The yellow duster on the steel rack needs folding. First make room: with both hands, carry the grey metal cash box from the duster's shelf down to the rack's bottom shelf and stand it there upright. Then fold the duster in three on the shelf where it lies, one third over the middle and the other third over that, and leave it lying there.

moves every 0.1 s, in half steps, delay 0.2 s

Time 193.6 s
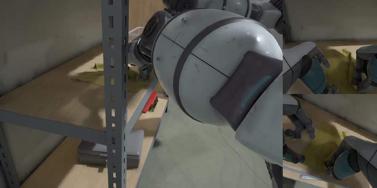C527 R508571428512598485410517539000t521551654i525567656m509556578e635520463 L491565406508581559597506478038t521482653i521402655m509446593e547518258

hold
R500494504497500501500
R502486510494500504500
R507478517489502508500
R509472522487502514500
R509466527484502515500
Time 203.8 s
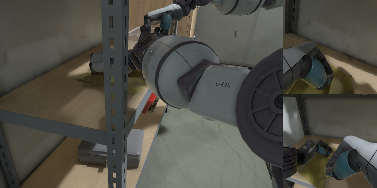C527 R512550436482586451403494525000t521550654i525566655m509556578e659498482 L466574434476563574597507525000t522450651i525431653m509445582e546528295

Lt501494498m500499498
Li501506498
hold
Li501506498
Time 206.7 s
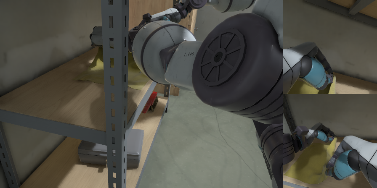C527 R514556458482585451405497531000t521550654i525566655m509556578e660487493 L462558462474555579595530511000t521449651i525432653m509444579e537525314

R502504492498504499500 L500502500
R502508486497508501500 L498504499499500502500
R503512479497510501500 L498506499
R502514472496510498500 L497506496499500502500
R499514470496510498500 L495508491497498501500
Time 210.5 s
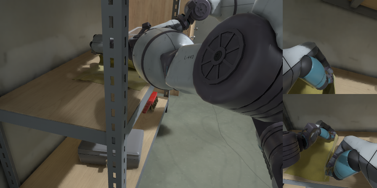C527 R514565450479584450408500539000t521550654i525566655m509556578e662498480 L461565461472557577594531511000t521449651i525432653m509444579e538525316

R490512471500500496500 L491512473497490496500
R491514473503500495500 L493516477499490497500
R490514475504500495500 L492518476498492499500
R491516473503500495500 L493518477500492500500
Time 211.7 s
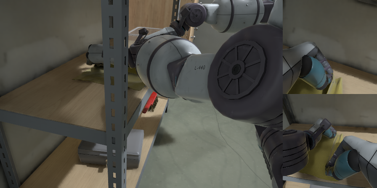C527 R511571439484587453408505539000t521550654i525566656m509556578e657510469 L458572450464559572593527524000t521450651i525432653m509444579e543527313

Rt501506497i501494497m500499505 L498500499t501501500i499500500m500501503
R501502498t500492499i498511501m500498509 L496500498t500509502i498492502m500501505
R502502496t500486499i497516500m500500508 L495500497t500513502i498489502m500501511
Rt501485500i498513499m500500508 L495500496t500512502i498490501m500500507
R502500496t500491501i499506499m500500503 L495500496t500507501
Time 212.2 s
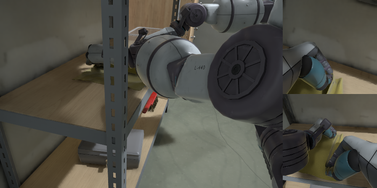C527 R511572438484587453408505539000t521549653i525569655m509554583e657510469 L457572450464559572593527524000t521452651i525430653m509445582e543527313

R503500495m500500503 L494500495i500499500m500500503
R503502493m500500503 L494500495500498500500m500500503
R503502493 L495500493
R503502493 L495500496500496500500m500500502
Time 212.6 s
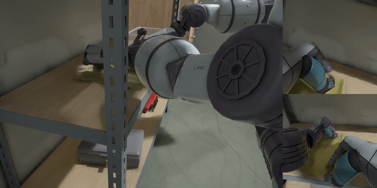C527 R511572438484587453408505539012t521535654i523581655m509554590e657510468 L456572449464559572593527524010t521463653i523420654m509446589e542527312

R503502493 L493498492500496500500
R502502492 L494500488500494500500
R501500489t500499500i500501500 L493500481498492499500i500499500
R500500487 L498500477499492497500
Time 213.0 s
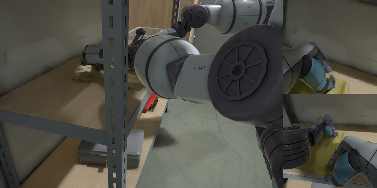C527 R512572436484587453408505539012t521535654i523581655m509554593e658510467 L455572447463559571593527526010t521464653i523421655m509446592e543527312

R499498484t500498500 L496498471499492497500e505502485
R495494482502500501500i500501500 L496500467499490497500e504502482
R493486481505500498500i500501500 L498496468500490496500t500501500i499499500
R491474482511500496500t500497500i499503500 L502492463500490496500
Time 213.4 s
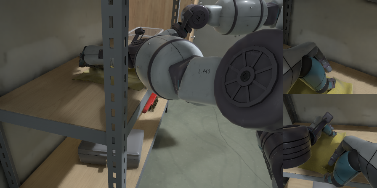C527 R512572433484587453408505539013t521534654i523582655m509554593e658511465 L454572442460561569592526531010t521464653i523420655m509446593e544528310

R491466487513500495500t500499500i499501500 L502488463500490496500i500499500
R492468489512500497500t500497500i499503500 L501488470499492497500
R495478493508500497500 L500492482498494499500
hold
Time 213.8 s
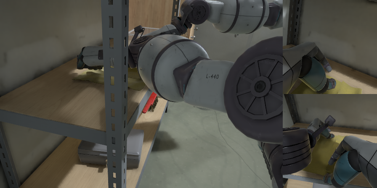C527 R510568430486590458408504540017t521532654i523584655m509554593e656514461 L454570435457562566590523537012t521465653i523419655m509446593e547529306

R498496499502500501500i500501500
hold
L502498501
R498500499i500501500 L502498496t500503500i499497500
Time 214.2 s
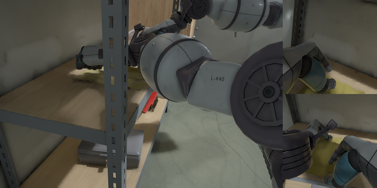C527 R510565429486591462408503540020t521530654i522586655m509554593e655515460 L454569432456562564589523539012t521465653i523419655m509446593e548529304

R494502495503498499500t500496500i499504500 L503500484502500501500t500505500i499496500
R488502488506498496500t500492500i499508500 L505500467503502504500t500504500i499496500e502500463
R481502480511498496500t500491500i499509500 L509502449501504507500e504498442
R475502473513496495500 L512500435502504510500e510496429
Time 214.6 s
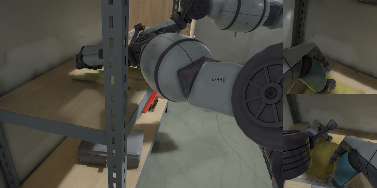C527 R509565429486592462408503539021t521529654i522587655m509554593e654516459 L455569431455562564589523539015t521467653i523417655m509446593e548529303

R474502472515496496500 L516500426502504510500e515496423
R472504471516496494500 L516500426502504510500e518494422
R472506471516496494500 L512502428503504508500e515492427
R470508470516494494500 L512504435505504509500e514490434
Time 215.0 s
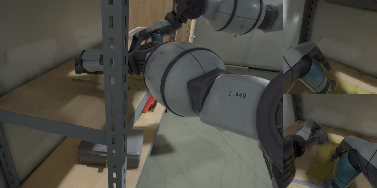C527 R505566425490595470407502538034t521521654i521596655m509554593e648520455 L457569419454559566588528537018t521469653i522415655m509446593e551528290

R470514470516494494500 L512504439503502508500e513490440
R470516470516496494500 L514504444503502508500e514490447
R470516470516496494500 L510502447503502508500
R475514473513496495500 L507506452501504507500
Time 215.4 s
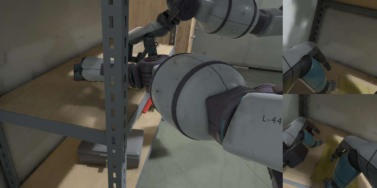C527 R498568418495598482406501534034t521521654i521596655m509554593e636526449 L461569404451555568587533535018t521469653i522415655m509446593e554526273

R481510480511496496500 L506504465
R488508488 L503502479501502503500
hold
L502502496
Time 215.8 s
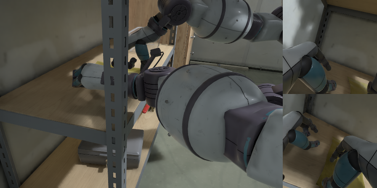C527 R494571414498600490405501532034t521521654i521596655m509554593e630528445 L462569396451552569587537534018t521469653i522415655m509446593e556524267

hold
R500500500
R500504500
R500514500502500501500
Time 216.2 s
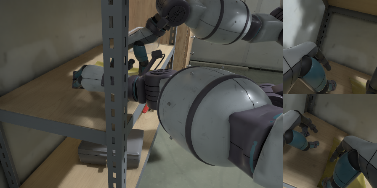C527 R493571413498600491405501532034t521521654i521596655m509554593e629529444 L462570394451552570587537534018t521469653i522415655m509446593e557524266

R502524501
R501526503
R501522503
R501518503
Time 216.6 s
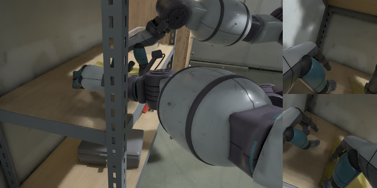C527 R494574413498600492405501531034t521521654i521596655m509554593e629529444 L462570395451552570587537534018t521469653i522415655m509446593e557524266

R502514501
R502512501
R502510501t501500499i500500499
hold
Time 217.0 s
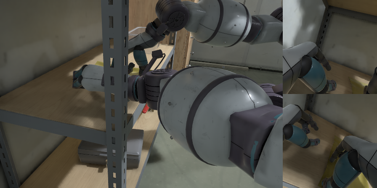C527 R493575413498600491405501531035t521520654i522596655m509554593e629529444 L462569395451552570587537534018t521469653i522415655m509446593e557524266

Rt500500499
Rt500501500
Ri499501500
Rt500504500i500497500m500500499
Rt500507500i500493500m500500496
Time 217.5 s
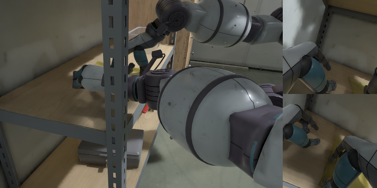C527 R494575413498600491405501531035t521520653i521596654m509554593e630529444 L462569395451552570587537534018t521469653i522415655m509446593e557524266

Rt500509500i501492500
R500508500501500498500m500500496
Rt501509499i501492499m500500496
Rt500506500i500495500m500500496
Rt500506499i500494499m500500496
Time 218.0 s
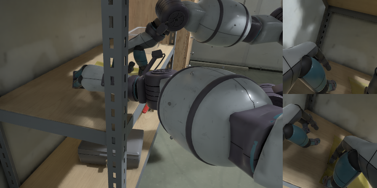C527 R493575414499600492405502531023t522528652i522589654m509554587e629529444 L462569395451552570587537534018t521469653i522415655m509446593e557524266

R500508500t500503500i500497500m500500496
R496508503t500505499i501494499m500500496
R495508502t500503500i500496500m500500496
R495510502t500507499i501493499m500501498
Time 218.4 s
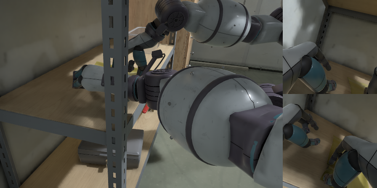C527 R493575414499600492405501531017t522532652i523584654m509554583e629529444 L462569395451552570587537534018t521469653i522415655m509446593e557524266

R497508501t500510498i501491498m500501499
R496508503t501515497i502486497m500501499
R495508502
R495506502t501511497i501490497
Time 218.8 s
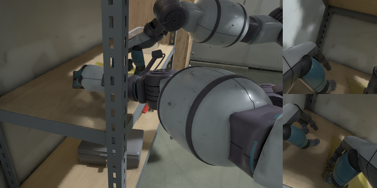C527 R492575414499600492405502531001t522543650i524573652m509555580e628529444 L462569395451552570587537534018t521469653i522415655m509446593e557524266

R495506502t501506499i501495499
R495508502t501507499i501493499
R495508502
R495510502t501511497i502490497
